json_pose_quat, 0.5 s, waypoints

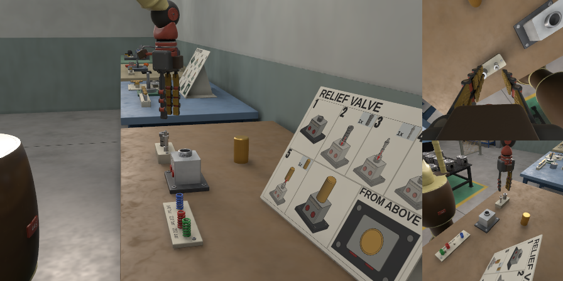R 502 353 1006, 0 0 -100, -39 -92 0, 48. Camera 554 -854 1250, 6 96 -27, 100 -6 0
{"arm": {"position": [0.502, 0.353, 1.006], "rotation": [0.002, -0.980, 0.200, -0.001], "gripper": 0.048}}

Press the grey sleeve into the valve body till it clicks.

{"arm": {"position": [0.483, 0.402, 0.949], "rotation": [0.005, -0.978, 0.207, 0.001]}}
